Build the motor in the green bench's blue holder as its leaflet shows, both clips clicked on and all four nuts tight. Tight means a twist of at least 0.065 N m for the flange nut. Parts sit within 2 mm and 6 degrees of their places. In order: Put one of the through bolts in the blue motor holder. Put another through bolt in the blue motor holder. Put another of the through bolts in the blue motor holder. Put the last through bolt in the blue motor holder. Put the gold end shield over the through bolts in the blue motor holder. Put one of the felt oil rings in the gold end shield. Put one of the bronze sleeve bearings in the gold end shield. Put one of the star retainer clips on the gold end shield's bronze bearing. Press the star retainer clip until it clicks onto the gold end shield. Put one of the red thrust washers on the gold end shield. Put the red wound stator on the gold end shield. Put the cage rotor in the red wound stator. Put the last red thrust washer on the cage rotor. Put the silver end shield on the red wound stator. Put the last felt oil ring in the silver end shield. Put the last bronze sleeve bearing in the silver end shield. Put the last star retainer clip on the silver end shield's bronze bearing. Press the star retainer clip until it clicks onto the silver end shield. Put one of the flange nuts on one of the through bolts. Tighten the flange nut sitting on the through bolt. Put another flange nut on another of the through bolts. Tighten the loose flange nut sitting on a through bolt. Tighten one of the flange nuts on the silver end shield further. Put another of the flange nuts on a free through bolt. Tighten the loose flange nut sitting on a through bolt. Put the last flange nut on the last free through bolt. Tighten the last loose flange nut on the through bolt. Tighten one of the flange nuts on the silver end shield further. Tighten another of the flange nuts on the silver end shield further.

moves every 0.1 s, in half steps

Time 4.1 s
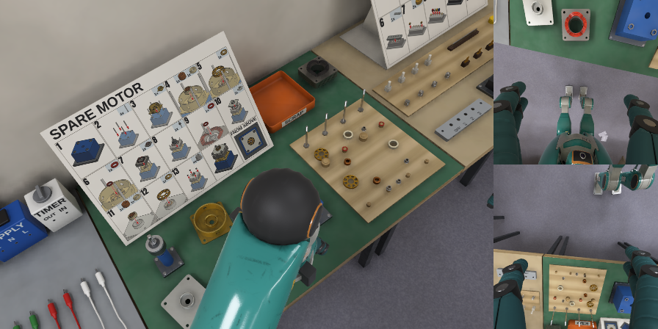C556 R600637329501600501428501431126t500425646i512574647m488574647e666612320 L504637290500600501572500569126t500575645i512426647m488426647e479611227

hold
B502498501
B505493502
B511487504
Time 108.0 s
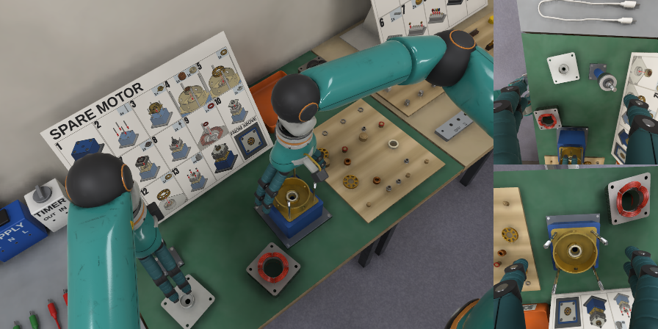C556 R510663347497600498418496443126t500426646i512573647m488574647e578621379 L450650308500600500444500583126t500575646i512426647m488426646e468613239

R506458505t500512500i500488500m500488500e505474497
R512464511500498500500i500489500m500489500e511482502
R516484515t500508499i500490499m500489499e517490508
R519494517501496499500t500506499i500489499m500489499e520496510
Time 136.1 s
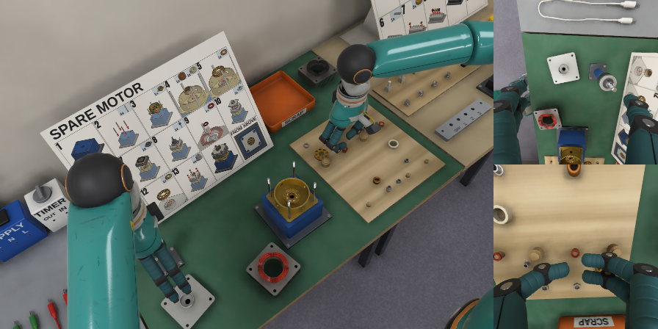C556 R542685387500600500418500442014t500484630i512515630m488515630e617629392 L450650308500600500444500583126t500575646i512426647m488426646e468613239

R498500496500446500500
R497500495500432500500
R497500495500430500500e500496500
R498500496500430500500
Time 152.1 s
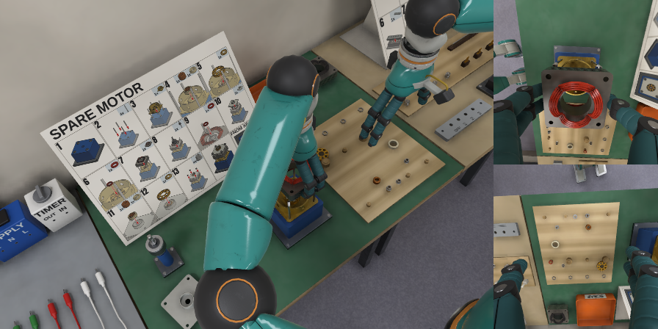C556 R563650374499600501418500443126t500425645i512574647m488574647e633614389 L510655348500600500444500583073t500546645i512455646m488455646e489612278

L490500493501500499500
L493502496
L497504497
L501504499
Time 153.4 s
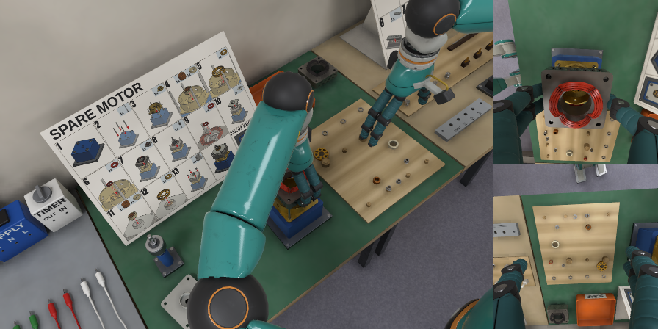C556 R563650374499600501418500443126t500425645i512574647m488574647e633614388 L508662347501600501443500582073t500546645i512455646m488455646e486616277

L501530499
L501522499
L501514499
L500504500
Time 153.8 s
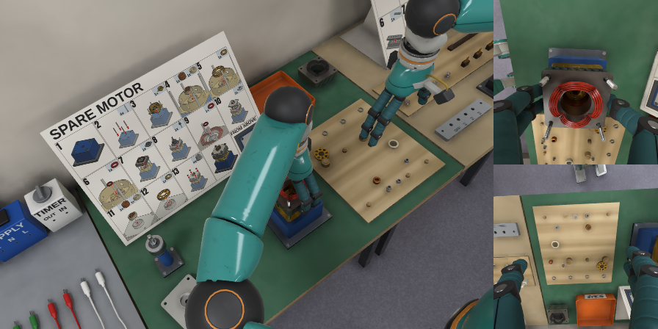C556 R563650374499600501418500443126t500425645i512574647m488574647e633614389 L509668347501600501443500582073t500546645i512455646m488455646e485619276

hold
L500498500
hold
L500500500t500470494i500525496m500525496
Lt500488499i500510499m500510499
Lt500501500i500499500m500499500
Lt500502500i500498500m500498500
Lt500503500i500497500m500497500
Lt500503500i500496500m500496500
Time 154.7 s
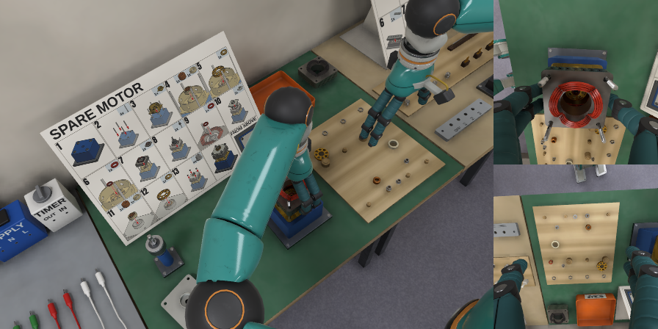C556 R563650374499600501418500443126t500425645i512574647m488574647e633614389 L508668347501600501443500582080t500549645i512452646m488452646e485619276

Lt500511500i500490500m500490500
Li500490500m500490500
Lt500507500i500493500
hold
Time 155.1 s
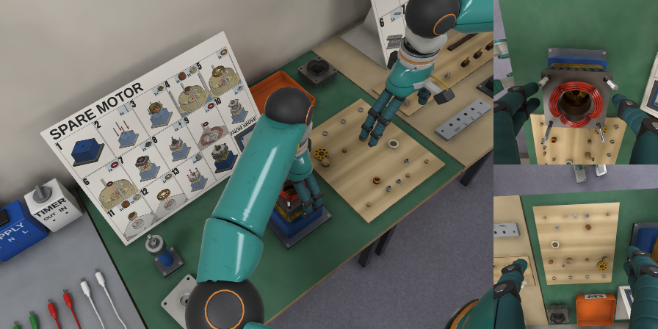C556 R563650374499600501418500443126t500425645i512574647m488574647e633614389 L508668347501600501443500582099t500559645i512442647m488442647e485619276

hold
hold
hold
L500488500
L500472500
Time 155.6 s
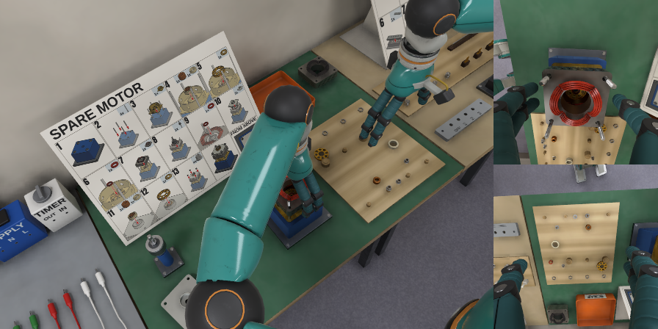C556 R563650374499600501418500443126t500425645i512574647m488574647e633614389 L508666347501600501443500582100t500559645i512442647m488442647e485618276

L500452500
L500438500
L500434500
L500444500
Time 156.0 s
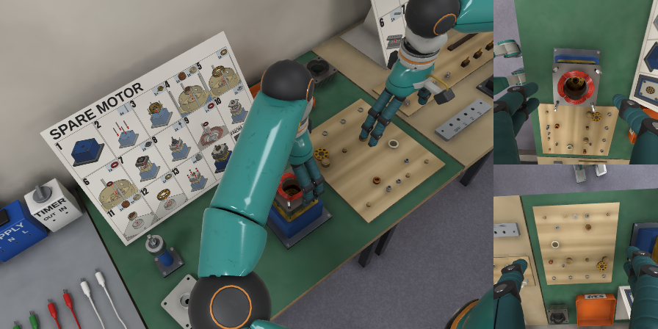C556 R563650374499600501418500443126t500425645i512574647m488574647e633614389 L508653347501600501443500582100t500559645i512442647m488442647e488612277

L500466500
L500488500
L500498500
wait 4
L499502501
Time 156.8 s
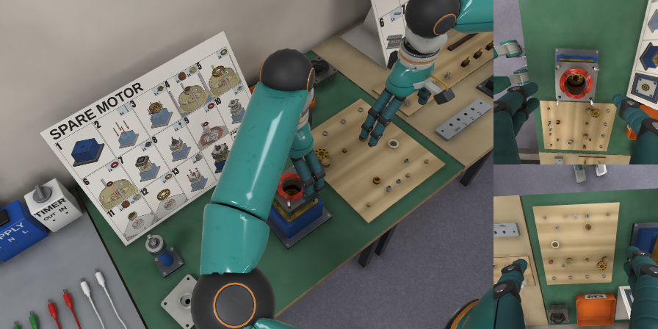C556 R563650374499600501418500443126t500425645i512574647m488574647e633614389 L508650347501600501444500583100t500559645i512442647m488442647e489610277

hold
hold
hold
L467500486t500490500i500507500m500508500
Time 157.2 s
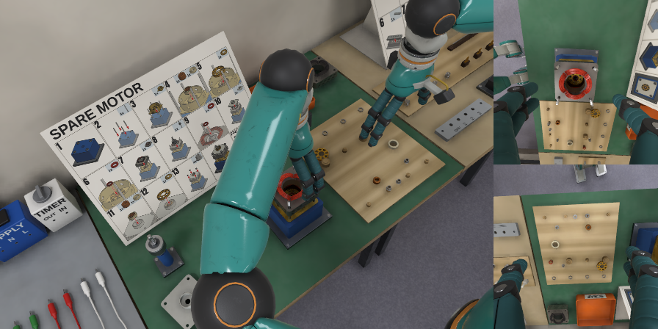C556 R563650374499600501418500443126t500425645i512574647m488574647e633614389 L508651347501600501444500583099t500559645i512442647m488442646e489610277

L432500474t500486500i500512500m500512500
L407502466i500512500m500512500
L399502463i500512500m500512500
L393504461i500512500m500512500
